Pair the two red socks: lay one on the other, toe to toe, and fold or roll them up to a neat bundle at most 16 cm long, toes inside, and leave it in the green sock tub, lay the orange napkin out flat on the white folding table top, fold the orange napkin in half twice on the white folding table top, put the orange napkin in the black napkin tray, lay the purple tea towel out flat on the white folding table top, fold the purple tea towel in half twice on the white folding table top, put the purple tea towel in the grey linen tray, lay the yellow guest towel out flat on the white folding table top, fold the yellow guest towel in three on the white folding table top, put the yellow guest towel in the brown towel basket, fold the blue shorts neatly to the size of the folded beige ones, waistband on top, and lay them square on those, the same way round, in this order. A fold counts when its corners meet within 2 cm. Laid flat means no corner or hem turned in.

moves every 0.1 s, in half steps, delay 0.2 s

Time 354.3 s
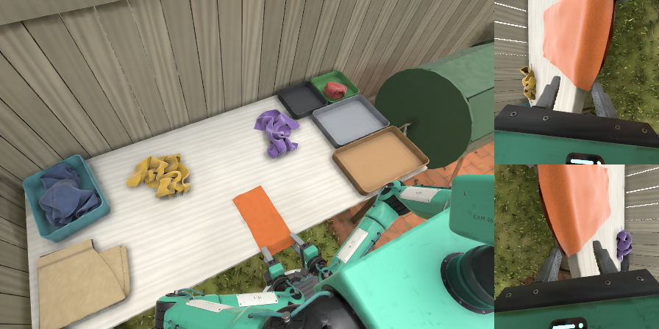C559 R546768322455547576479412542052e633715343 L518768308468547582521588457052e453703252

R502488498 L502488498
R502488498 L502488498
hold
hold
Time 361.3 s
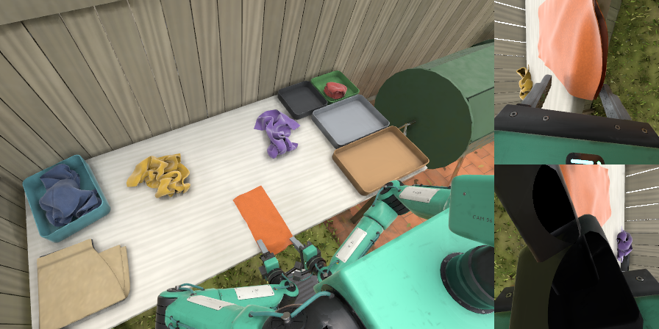C559 R546769322455547576479412542003e632715343 L515774315467547582520588458079e454703255

L510502488524500513500
L508502490524500513500
L508502490524500511500e530524487
L508504488524500511500e531526475
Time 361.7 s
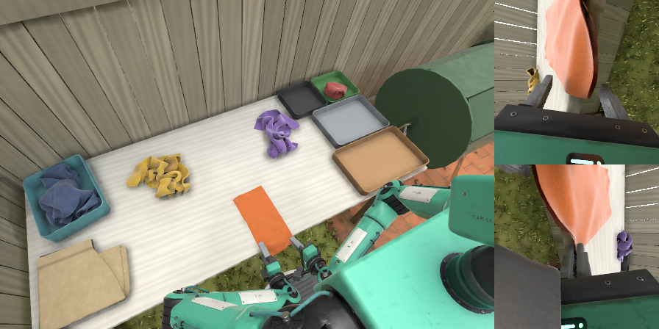C559 R546769322455547576479412542003e632715343 L516775313465535587515594468076e458706254

L508502488524500513500e533526475
L508500488524500513497e533526477
L508500488524500513507e533526471
L508502488522500510500e533524469
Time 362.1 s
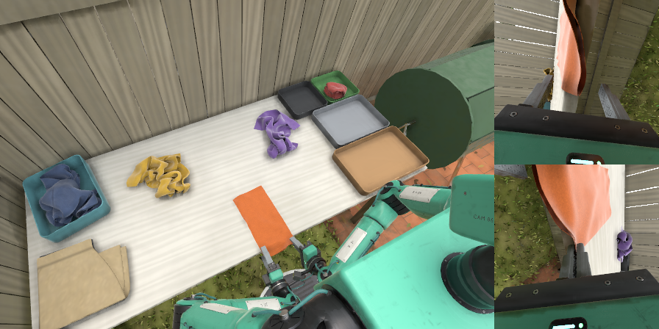C559 R546769322455547576479412542003e633714343 L517776311463516591507599485076e464712250

L506502492514500506500e520516480
hold
hold
hold
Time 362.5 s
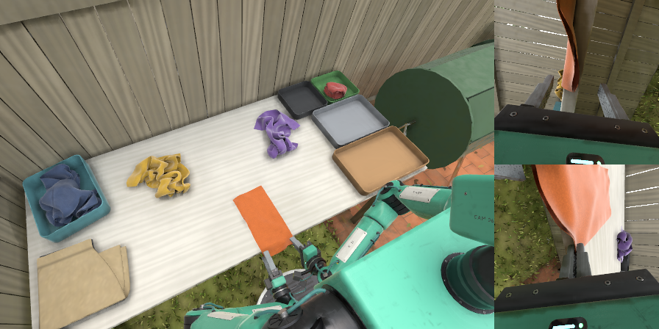C559 R546769322455547576479412542003e632715343 L519776309462500593500600500073e470716244

hold
hold
L504490500500500500492
L506482504500502500484
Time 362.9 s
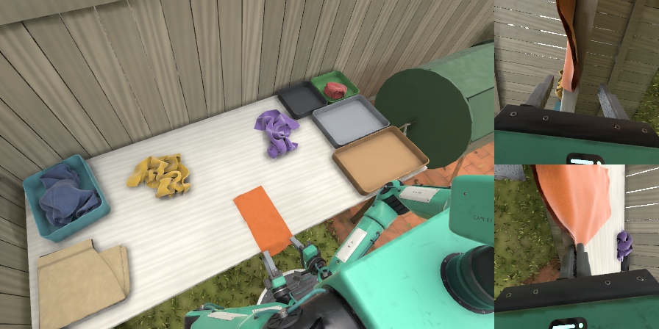C559 R546769322455547576479412542003e632715343 L519776309462500593500600500073e470716244

L508480506
L508482504500502500495
L506486502
L504488500500500500495
